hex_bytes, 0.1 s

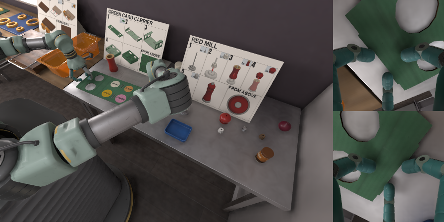R -70 673 545, -13 99 6, 90 15 -41, 41, tips 0 -28 133, 24 16 133, -24 15 133. L -481 673 735, 13 99 -6, 90 -15 -42, 41, tips 0 28 133, 24 -16 133, -24 -16 133. Base. Camera 682, 0 81 59, 100 0 0

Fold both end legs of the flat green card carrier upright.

7F280B7FE8007EB76DB7B8008008008077F18028008008007F87F67FD8087E289EB7F80080080080380D7FB800800800800800800
